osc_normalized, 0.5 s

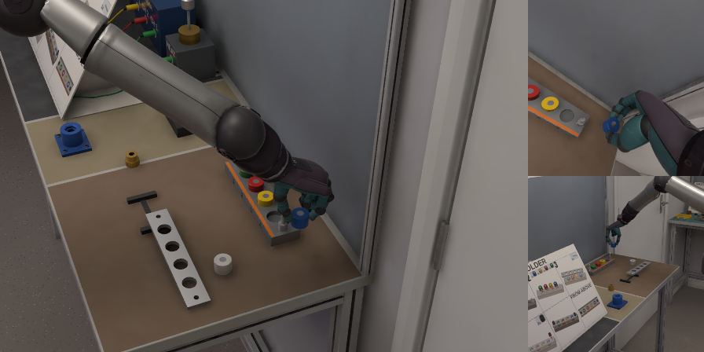R 761 -126 101, 0 0 -100, 99 10 0, 23, tips 15 27 124, 24 65 125, 6 65 125, -10 43 56, -22 42 51. Base. Camera 391 -1077 1021, 24 73 -64, 95 -30 1

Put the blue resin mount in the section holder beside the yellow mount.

[-0.073, 0.405, -0.076, 0.000, 0.000, 0.000, 0.83, 0.000, 0.000, 0.000, 0.000, 0.000, 0.000, 0.000, 0.000, 0.000, 0.000, 0.000, 0.000, 0.000, 0.000, 0.000, 0.000, 0.000, 0.000]
